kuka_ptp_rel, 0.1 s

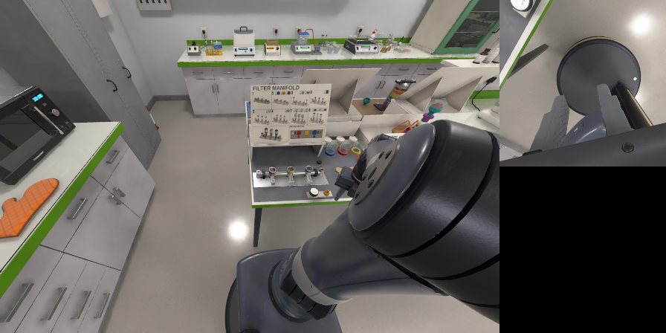R joints 45 4 111 0 65 -5, 263 -199 257, 0 0 -100, -64 -77 0, 34. Torso joints 528. Base. Head -6 49. Camera 17 146 751, 65 -7 -75, -11 -99 0

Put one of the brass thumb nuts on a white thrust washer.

PTP_REL {A1 0.05, A2 0.00, A3 0.00, A4 0.01, A5 0.00, A6 -0.05}
SET_base({forward 3.6, left -20.0, turn_left -0.12})
